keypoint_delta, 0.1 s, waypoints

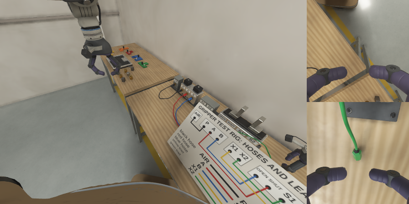R 593 528 116, 0 100 -1, 83 0 56, 29, tips 0 -23 130, 0 23 131. L -202 253 401, 0 100 0, -100 0 4, 28, tips 0 23 130, 0 -22 131. Base. Camera 1454, 0 73 68, 100 0 0

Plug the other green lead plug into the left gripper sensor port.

R502503499504499504497499498t500500500i500499499 L499500500506501500497500501t500500500i500501500 B500500500
